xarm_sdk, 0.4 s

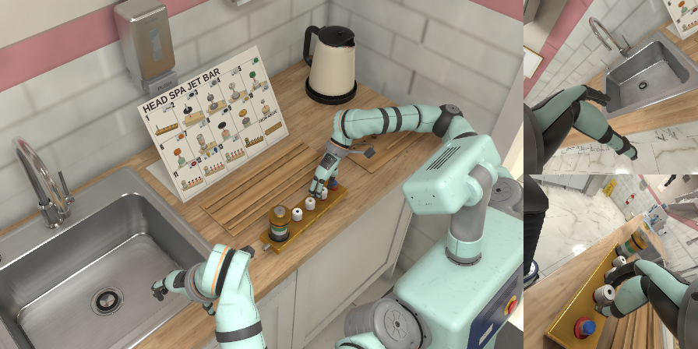R 482 -59 55, 0 -1 -100, -1 100 -1, 33, tips 12 17 104, 21 63 106, 5 62 105. L 356 478 272, 0 1 -100, -91 -42 -1, 81, tips 13 10 103, 18 -89 104, 3 -90 105. Base. Camera -89 690 1118, 50 -46 -73, -68 -73 -1
right.set_servo_cartesian([482.1, -59.1, 55.5, -179.4, 0.1, -179.4])
right.set_gripper_position(347)
right.move_thumb(12.4, 16.7, 104.3)
right.move_index(20.6, 62.6, 105.6)
right.move_middle(5.3, 61.9, 104.9)
left.set_servo_cartesian([355.9, 477.9, 272.2, -179.6, 0.3, -65.2])
left.set_gripper_position(850)
left.move_thumb(12.7, 10.3, 103.3)
left.move_index(17.8, -89.0, 104.3)
left.move_middle(3.4, -89.5, 105.2)
base.move(0.0, 0.0, 0.0)

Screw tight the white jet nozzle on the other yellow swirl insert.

right.set_servo_cartesian([482.0, -57.7, 54.4, -179.9, -0.2, -140.6])
right.set_gripper_position(263)
right.move_thumb(12.4, 21.7, 104.3)
right.move_index(19.6, 56.6, 105.6)
right.move_middle(5.3, 57.9, 104.9)
left.set_servo_cartesian([356.3, 478.9, 271.8, -179.6, 0.2, -65.2])
base.move(0.1, 0.0, 0.0)
